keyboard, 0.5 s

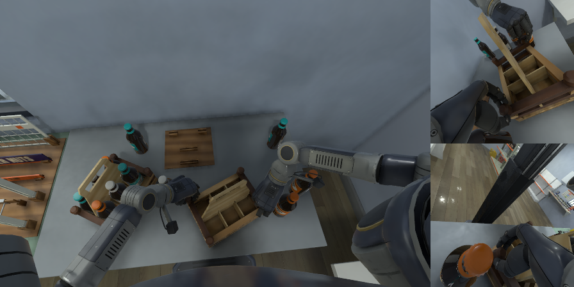R 174 742 174, 0 100 0, -54 0 -84, 20, tips 15 28 124, 24 62 125, 6 63 125, -10 40 59, -21 40 53. L -93 743 200, 0 100 0, -79 0 -61, 20, tips 14 -27 124, 24 -62 125, 6 -62 125, -10 -43 56, -22 -42 51. Base. Head -6 60. Camera 853, 0 87 50, 100 0 0

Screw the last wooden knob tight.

R> f1 e17 x15 ring 0 1 -1 little -1 1 -2 L> x15
